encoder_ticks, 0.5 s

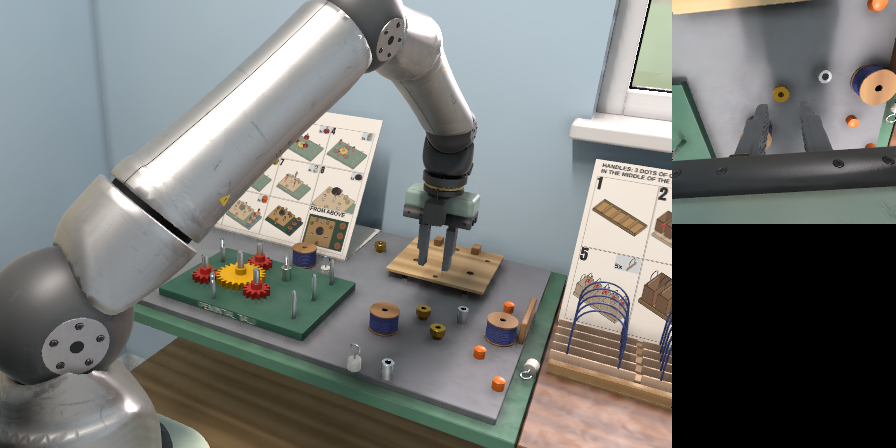R joints 28 47 22 79 -19 58 -2, 636 -153 119, -1 0 -100, 0 -100 0, 30. Torso joints 480. Base. Camera -250 -387 539, 84 40 -38, 44 -89 5
2365,2584,2299,2943,1831,2710,2025,30,480,0,0,2048

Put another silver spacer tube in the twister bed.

2405,2666,2296,2873,1805,2698,1977,30,480,0,0,2048
